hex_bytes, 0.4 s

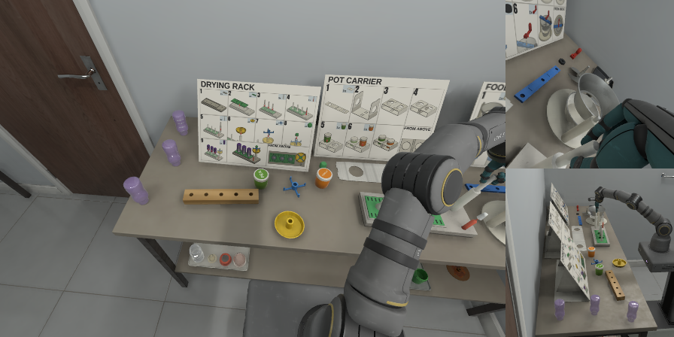R 637 498 375, 0 100 1, 98 0 -22, 6, tips 12 26 104, 13 53 106, 5 36 63. Base. Head 5 50. Camera 679, 0 77 64, 100 0 0

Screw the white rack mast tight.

8017FC7FE8117FC220EB880080080080080080080180D7F8800800800800800
